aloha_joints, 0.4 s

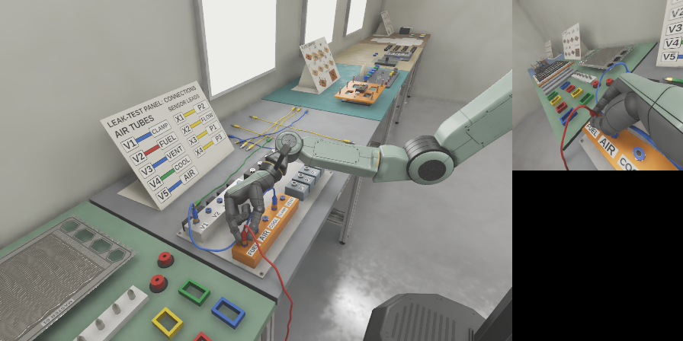R joints -20 29 67 55 -69 4, 614 427 923, -47 69 -55, 85 51 -9, 0, tips 18 43 148, 22 68 150, 8 54 76, -14 52 67. Torso joints 664. Base. Camera 330 808 1410, 45 -70 -55, -85 -53 -2
[-0.347, 0.512, 1.176, 0.954, -1.201, 0.065, 0.00, 0.018, 0.043, 0.148, 0.022, 0.068, 0.150, 0.008, 0.054, 0.076, -0.014, 0.052, 0.067, 0.664, 0.000, 0.000, 0.000]

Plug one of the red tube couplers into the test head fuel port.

[-0.348, 0.510, 1.185, 0.952, -1.205, 0.070, 0.00, 0.023, 0.070, 0.137, 0.028, 0.040, 0.137, 0.008, 0.053, 0.076, -0.014, 0.052, 0.067, 0.664, 0.000, 0.000, 0.000]
